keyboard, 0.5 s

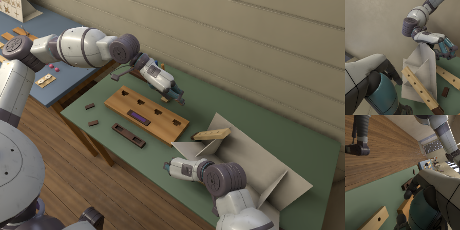R 27 720 279, 9 87 49, -98 -1 20, 25, tips 24 27 133, 25 90 135, 9 55 92. L -10 574 493, 44 90 3, -69 31 65, 37, tips 21 -18 153, 22 -97 154, 9 -54 93. Base. Camera 1637, -2 81 59, 100 3 0

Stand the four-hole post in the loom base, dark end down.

R> thumb -1 -1 -1 L> d14 f31 s6 i8 e18 l3 x1
